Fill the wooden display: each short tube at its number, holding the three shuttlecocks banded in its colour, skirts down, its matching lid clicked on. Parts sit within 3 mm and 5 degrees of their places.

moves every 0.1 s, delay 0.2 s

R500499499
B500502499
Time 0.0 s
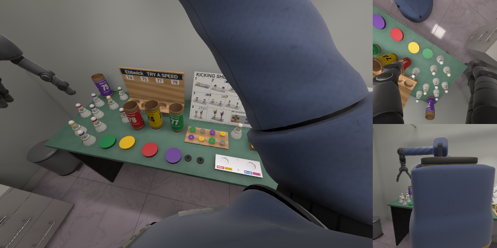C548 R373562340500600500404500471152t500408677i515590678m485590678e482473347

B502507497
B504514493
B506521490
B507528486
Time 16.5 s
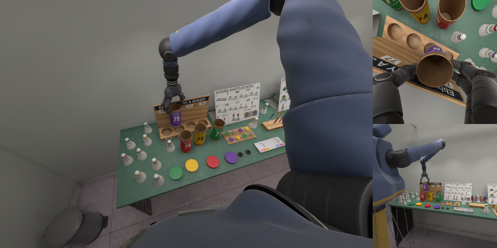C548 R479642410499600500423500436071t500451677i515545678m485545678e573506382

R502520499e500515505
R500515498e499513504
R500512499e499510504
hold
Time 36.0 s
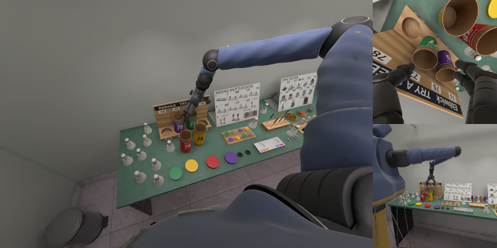C548 R503644405477596514446500416095t500441676i515558678m485558678e623530369

R486498447499495500500e495499503
R487499451499495500500e493500504
R488502455499496499500
R491506465500497499500
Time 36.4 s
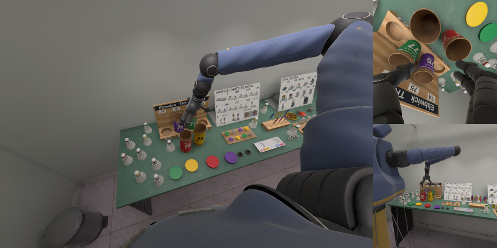C548 R497643382477596513452500412095t500440676i515558678m485558678e620529370

R493508474500497500500
R495510483
R497511488
R499507494499500500500
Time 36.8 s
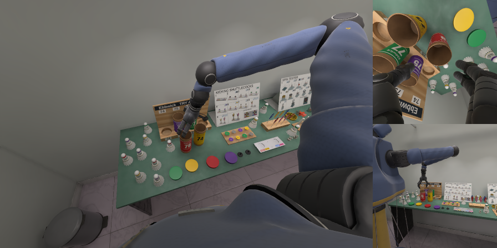C548 R495647372476596512455500411095t500440676i515558678m485558678e616531373

R499502497
hold
hold
R500502498
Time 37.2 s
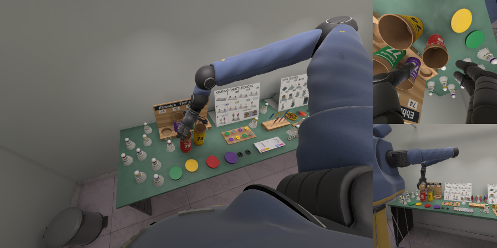C548 R494649371476596512455500411095t500440676i515558678m485558678e616532374

R500505498
R500509498
R500510498e502506500
R500513498
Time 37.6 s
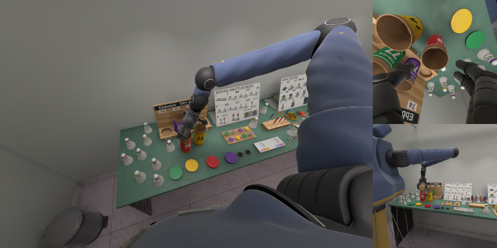C548 R495652371477597511455499411095t500440676i515558678m485558678e616534374

R499515498
R499515497
R499511498
R499509499
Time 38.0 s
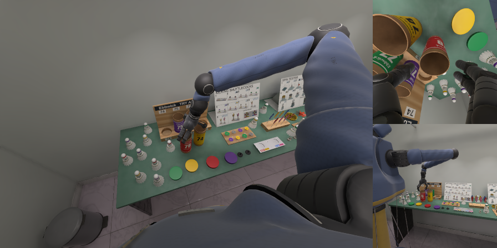C548 R495658371477597511455500411095t500440676i515558678m485558678e615538375

R499507499
R499505499
R499504499
hold
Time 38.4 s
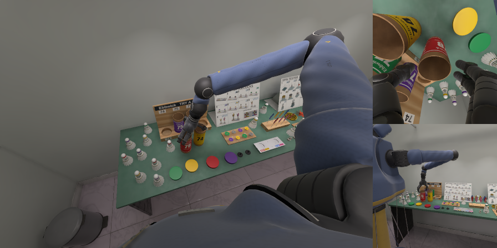C548 R495662371477597511455500411095t500440676i515558678m485558678e614540376

hold
Rt500505500i500495500m500496500
Rt500506500m500495500
Ri500495500m500495500
Rt500504500i500495500m500495500
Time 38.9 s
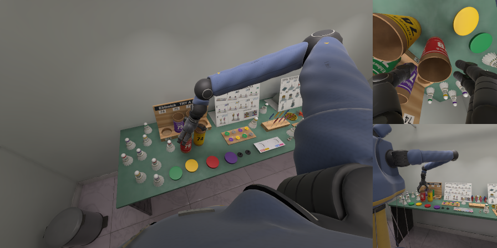C548 R495662371476597511455500411089t500444676i515555678m485556678e614541376

Rt500504500i500495500m500495500
Rt500504500i500495500m500495500
Rt500505500i500495500m500495500
Rt500505500i500495500m500495500
Rt500505500i500495500m500495500
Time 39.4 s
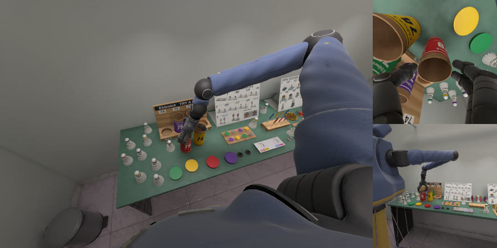C548 R495662371476597511455500411078t500449676i515549678m485550678e614541376

Rt500501500i500499500m500499500
Rt500504500i500497500m500497500
Rt500508499i500495499m500494499
Rt500511498i500493499m500492499
hold
Rt500511499i500492500m500491500
Ri500491499m500491499
hold
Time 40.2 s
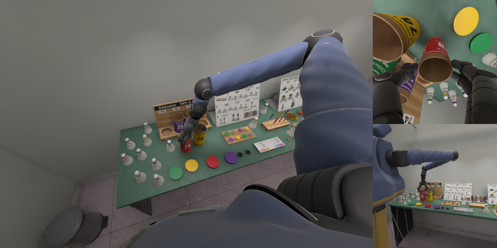C548 R495662371476597511455500411072t500452676i515546678m485547678e614541376

R499497499
R499489498
R499480498e505487496
R499471498e506481494
R500464498e508478492
R500455498e510475490
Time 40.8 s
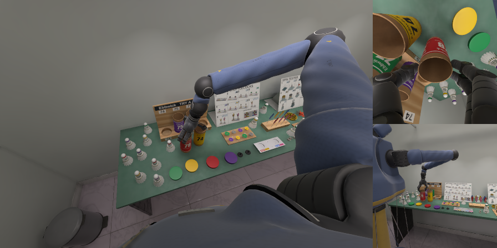C548 R494655371476596512455500411072t500452677i515546678m485547678e615536374

R500446499500501500500e510470488
R500443498500502500500e510468487
R500444499e510469486
R500443502499502499500e509470486
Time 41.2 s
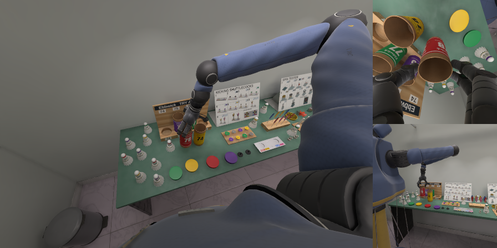C548 R495638370476596512454500411072t500452677i515546678m485547678e618523370

R502445506499502499500e511474484
R510454520499502499500e519484482
R519468533500502499500e525496482
R526483542500502500500e528506483
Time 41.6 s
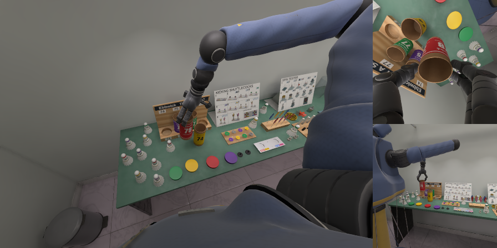C548 R497613374477596512451499413072t500452677i515546678m485547678e623512364

R528495544500502500500e525512486
R529499546500502500500e522513488
R529499546500502499500e519512489
R529498545500502499500e515510490
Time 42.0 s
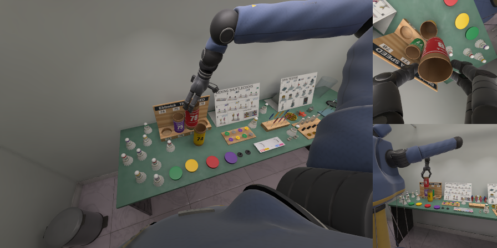C548 R507610390477597512449498414072t500452677i515546678m485547678e632515358

R529499545501502499500e513510492
R529498545501502500500e511508494
R529502544501502500500e509508496
R525516537
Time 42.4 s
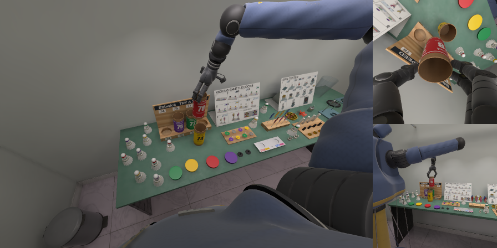C548 R521610412477597512447498415072t500452677i515546678m485547678e637518354

R519531528
R510544516
R502549507e499521506
R499547501e498519506
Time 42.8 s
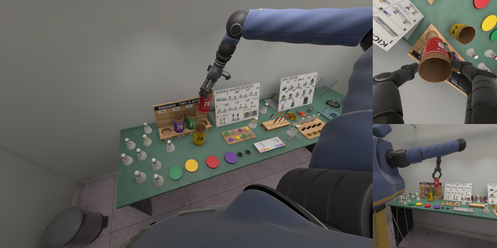C548 R530622425477597512447497415072t500452677i515546678m485547678e639525355

R499540499e499517505
R499531498
R498526498501501500500
R498520497
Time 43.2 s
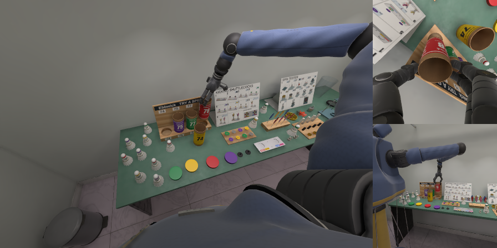C548 R530638426478597512446498416072t500452677i515546678m485547678e638531358

R499515498
R499511497
R499508497
R499506498
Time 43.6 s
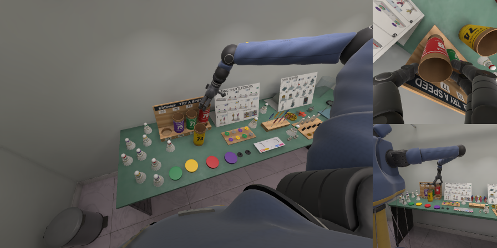C548 R530647426478597513446498416072t500452677i515546678m485547678e637534359

R499504498
R499502499
hold
hold
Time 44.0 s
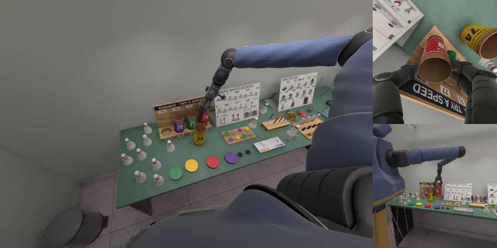C548 R530650425478597513446499416072t500452677i515546678m485547678e637536359

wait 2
R500500498
R500501498
R500502498
R499502498
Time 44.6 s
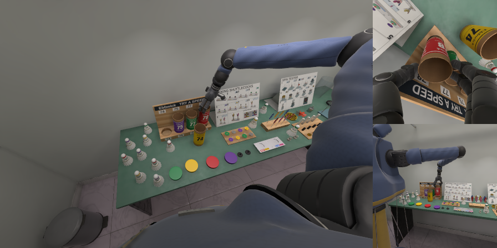C548 R530651425478597513446499416072t500452677i515546678m485547678e637536359

R499503498
R499503498
R500504499
R500504499
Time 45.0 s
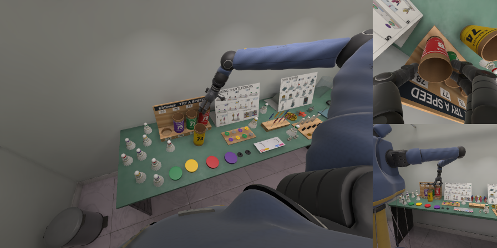C548 R530653425478597513446498416072t500452677i515546678m485547678e637537359

R499504499e499501501
R499504499
R499504499
R499503498
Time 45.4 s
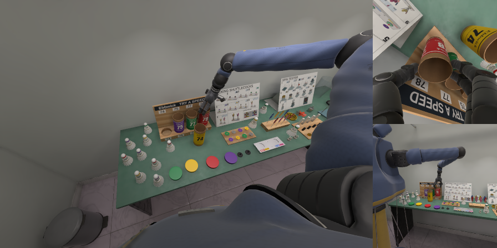C548 R530655425478597513446498416072t500452677i515546678m485547678e637537360

R499503498
R499503499
R499504499
R499504499
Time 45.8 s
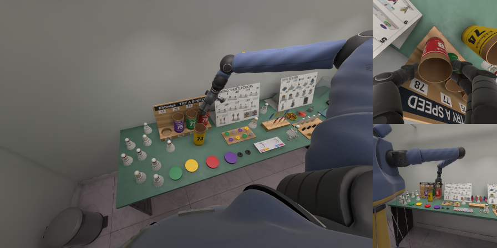C548 R530657425478597513446499416072t500452677i515546678m485547678e636538360

R500504499
R500503499
R499503498
R499502498
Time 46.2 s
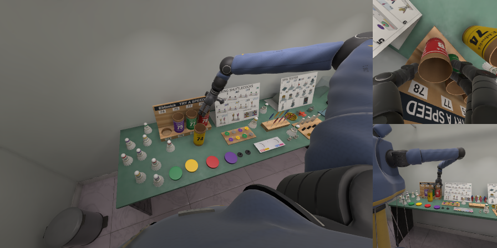C548 R530659425478597513446499416072t500452677i515546678m485547678e636539360

R499502499
hold
R499498499
hold
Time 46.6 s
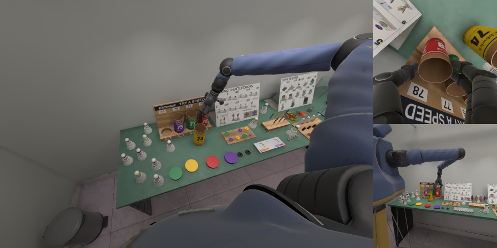C548 R530660426478597513446499416071t500452676i515546678m485547678e636540361

hold
R500499498
hold
hold
Rt500509499i500494500m500493500
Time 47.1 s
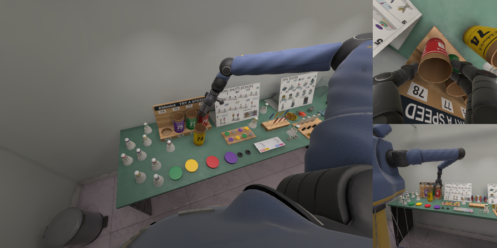C548 R530660425478597513446499416071t500452677i515546678m485547678e636540360

Rt500504500i500497500m500497500
Rt500499500i500501500m500501500
Rt500498500i500502500m500502500
Rt500497500i500503500m500503500
Rt500496500i500504500m500504500
Rt500495500i500505500m500504500
Rt500497500
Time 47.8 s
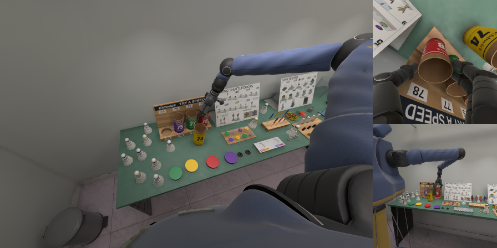C548 R530660425478597513446499416079t500448677i515550678m485551678e636540360

hold
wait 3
R499490498
R499481498
R499474498
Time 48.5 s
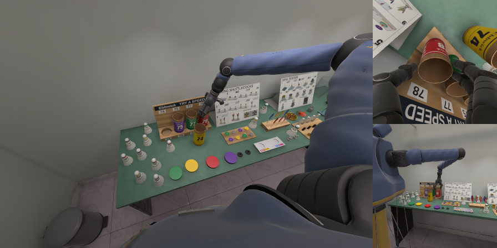C548 R530659425478597513446499416084t500446677i515553678m485552678e636539360

R499471496t500496500i500504500m500504500
R494471484500501499500t500494500i500506500m500506500
R490474471499504499500e503489496
R487483460499507498500e500491498
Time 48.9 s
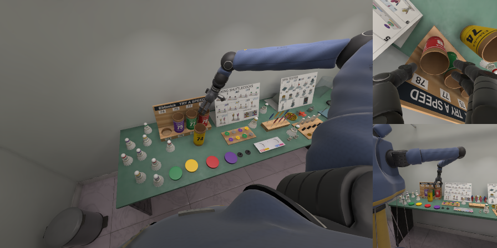C548 R530650424478597513445499416087t500444677i515554678m485554678e638536358

R486493454498510497500e498494501
R485498452498511497500e494498505
R486497453498512497500e492496506
R487499456497511497500e490496508
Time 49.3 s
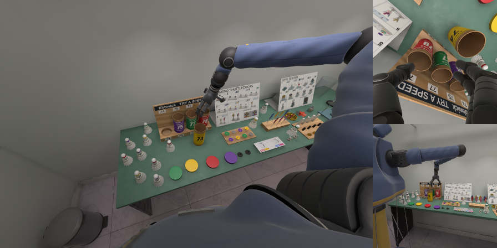C548 R524644405482597515434499424095t500440677i515558678m485558678e637532359

R489502460497509498500e489498508
R491504469498507498500
R493509477499506498500
R495511485499504499500
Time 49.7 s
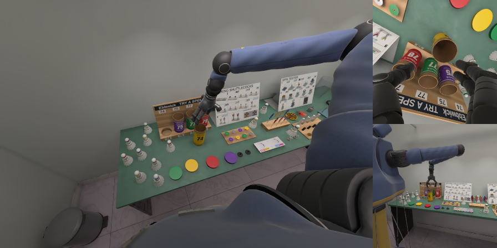C548 R520645391487598514425500434095t500440677i515558678m485558678e632531362

R497510491
R499506495
hold
hold
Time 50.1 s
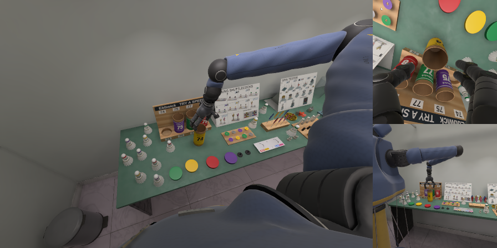C548 R519650386489598514422500437095t500440677i515558678m485558678e630533364

hold
R499502499
R500506500
R500509499
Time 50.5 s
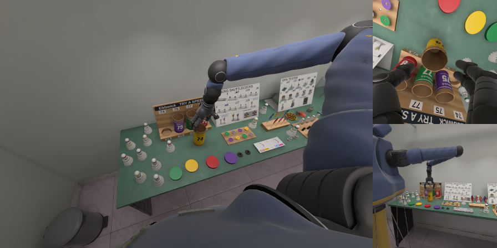C548 R519651386489598514422500437095t500440677i515558678m485558678e630533365

R500510499
R500513498
R500515498
R500514498e501508500
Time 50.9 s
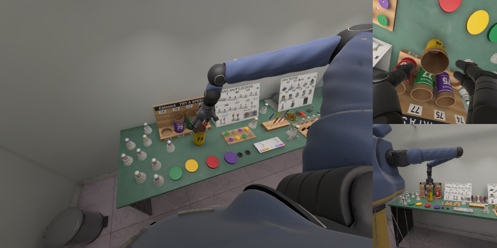C548 R519656386489598513422500437095t500440677i515558678m485558678e630536365

R499511499e501505500
R499508499
R500507499
R500506499
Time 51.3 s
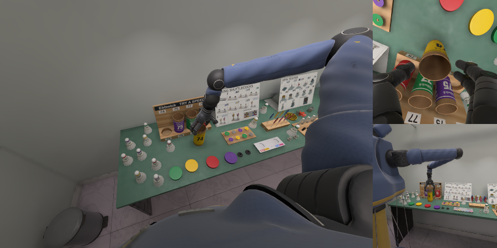C548 R519661386489598514422500437095t500440677i515558678m485558678e629538366

R500503499
R499500498
R499499498
hold
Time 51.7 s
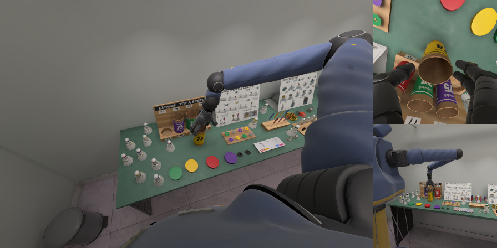C548 R519663385489598514422500437095t500440677i515558678m485558678e629540366

Rt500505500i500495500m500496500
Rt500506500m500495500
Ri500495500m500495500
Ri500495500m500495500
Rt500504500i500495500m500495500
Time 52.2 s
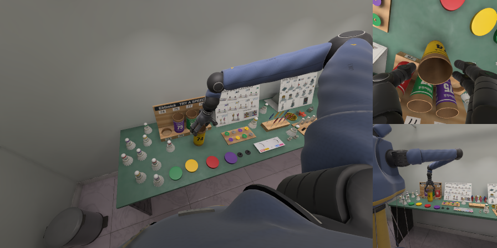C548 R519663386489598514422500437086t500445677i515554678m485554678e629540366

Rt500504500i500495500m500495500
Rt500505500i500495500m500495500
Rt500505500i500495500m500495500
Rt500505500i500495500m500495500
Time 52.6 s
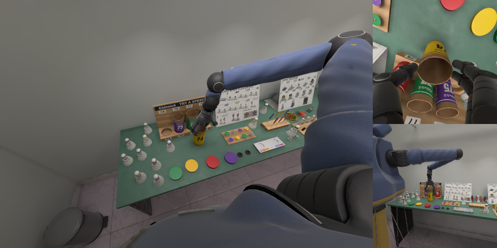C548 R519663386489598514422500437076t500450677i515548678m485549678e629540366

Rt500499500i500495500m500501500
Rt500502500i500499500m500498500
Rt500507500i500496500m500495500
Rt500512498i500494499m500492499
Ri500493499
Rt500511498i500492499m500491499
Ri500491499
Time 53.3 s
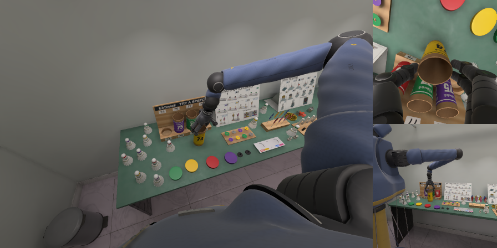C548 R519663386489598514422500437072t500452676i515546678m485548678e629540366

Rt500510499
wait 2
R498489499
R497479499
R497470498
R497465497e504483494
